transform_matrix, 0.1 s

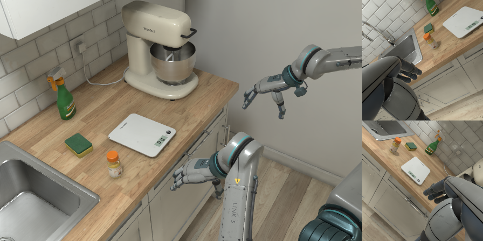R 432 0 258, 0 0 -100, 92 40 0, 93, tips 15 -10 122, 21 103 119, 4 105 123, -13 105 119, -28 101 98. L 379 326 205, 0 0 -100, -92 -40 0, 93, tips 15 10 122, 21 -103 119, 4 -105 123, -13 -106 119, -28 -102 98. Camera -21 738 945, 56 -50 -66, -66 -75 0
right matrix: -0.397 0.918 -0.001 0.432 0.918 0.397 0.000 0.000 0.000 -0.001 -1.000 0.258; gripper: 0.093; thumb: 0.015 -0.010 0.122; index: 0.021 0.103 0.119; middle: 0.004 0.105 0.123; ring: -0.013 0.105 0.119; little: -0.028 0.101 0.098
left matrix: 0.396 -0.918 -0.001 0.379 -0.918 -0.396 0.000 0.326 0.000 0.001 -1.000 0.205; gripper: 0.093; thumb: 0.015 0.010 0.122; index: 0.021 -0.103 0.119; middle: 0.004 -0.105 0.123; ring: -0.013 -0.106 0.119; little: -0.028 -0.102 0.098

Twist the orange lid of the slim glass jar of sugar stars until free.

right matrix: -0.396 0.918 0.000 0.432 0.918 0.396 0.000 0.000 0.000 0.000 -1.000 0.238
left matrix: 0.396 -0.918 0.000 0.379 -0.918 -0.396 0.000 0.326 0.000 0.000 -1.000 0.186
